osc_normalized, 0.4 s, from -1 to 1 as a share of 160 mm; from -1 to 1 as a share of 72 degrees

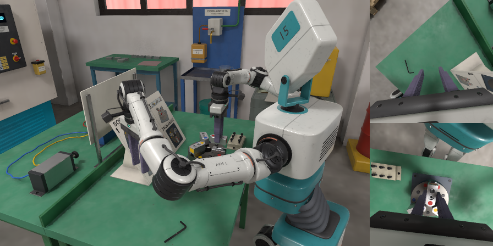R 346 42 147, 0 0 -100, -35 94 0, 31. L 380 440 198, 0 0 -100, 99 -16 0, 50. Base. Camera -234 885 697, 61 -67 -42, -74 -67 -2

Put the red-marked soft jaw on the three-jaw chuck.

[-0.004, 0.001, -0.069, 0.000, 0.000, 0.000, 1.00, 0.000, 0.000, 0.000, 0.000, 0.000, 0.000, 0.22, 0.000, 0.000, 0.000]
